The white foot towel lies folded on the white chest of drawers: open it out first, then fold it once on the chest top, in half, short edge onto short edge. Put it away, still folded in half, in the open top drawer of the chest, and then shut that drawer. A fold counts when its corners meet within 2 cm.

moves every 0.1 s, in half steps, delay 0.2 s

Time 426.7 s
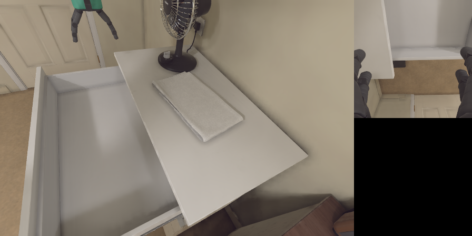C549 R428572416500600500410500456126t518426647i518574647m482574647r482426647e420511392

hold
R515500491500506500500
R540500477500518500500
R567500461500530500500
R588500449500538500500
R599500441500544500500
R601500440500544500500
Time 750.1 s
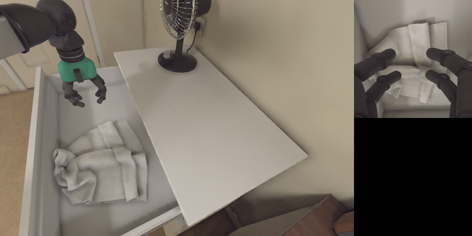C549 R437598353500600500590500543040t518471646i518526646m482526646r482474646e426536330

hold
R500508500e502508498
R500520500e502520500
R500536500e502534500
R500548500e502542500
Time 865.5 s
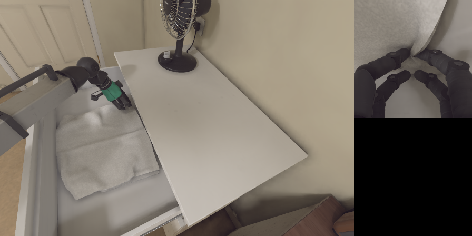C549 R454641392539590519456500590005t518490647i518510648m482507647r482490647e421586357

Rt500507499i500491498m500494499r500506499
Rt500503499i500495498r500507499
Rr500508499
Rt500507497i500491496m500493497r500506497
Rt500511496i500486494m500487494r500511494
Rt500514494i500481491m500482491r500516491
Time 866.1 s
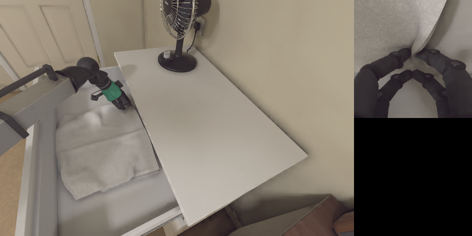C549 R454641392539590519456500590002t518492648i518510648m482505648r482493648e421586357

Ri500480491
hold
hold
R500494500
R500484500e500484500
R500476500e500476500
R500476500e500478500
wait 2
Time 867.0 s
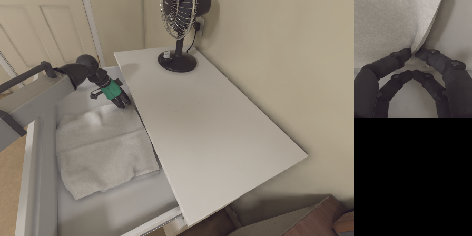C549 R454638392539590519456500590001t518492648i518509648m482504648r482493647e421582357

hold
hold
R500500494
R501500486
R499500484
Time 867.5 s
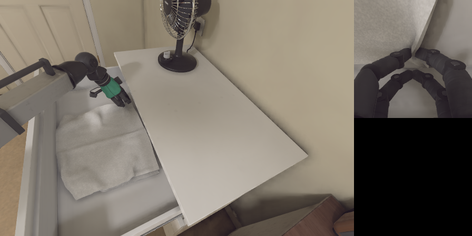C549 R454637392539590519456500590001t518492648i518509648m482504648r482493647e421581356

R499500486
R501500490
hold
hold
hold
